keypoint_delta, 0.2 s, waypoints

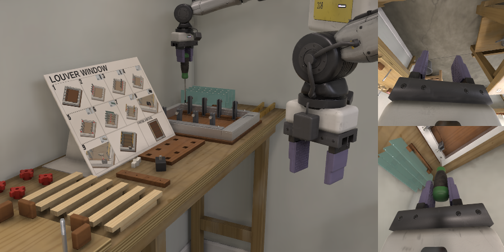R -18 224 1708, 1 100 1, -76 1 -65, 29. L 198 253 627, 0 100 -1, 66 0 -75, 52. Base. Camera 453, 0 28 96, 100 0 0

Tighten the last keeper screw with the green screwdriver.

R503504501492500491504500505 L500500500 B500500500
